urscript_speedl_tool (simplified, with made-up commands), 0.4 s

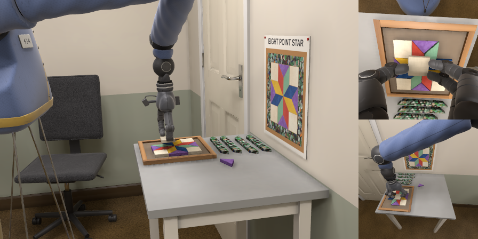R -58 388 1386, 1 100 0, -16 1 99, 41, tips 0 -32 159, 15 31 160, -15 31 160. Base. Camera 446, -1 22 97, 100 4 0

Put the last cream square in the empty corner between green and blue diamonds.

speedl(in_tool([0.078, 0.175, 0.025, 0.00, 0.00, -0.01]), a=5)
rq_move(212)
set_thumb([0.000, 0.000, 0.000])
set_index([0.000, 0.000, 0.000])
set_middle([0.000, 0.000, 0.000])
set_base([0.000, 0.000, 0.000])
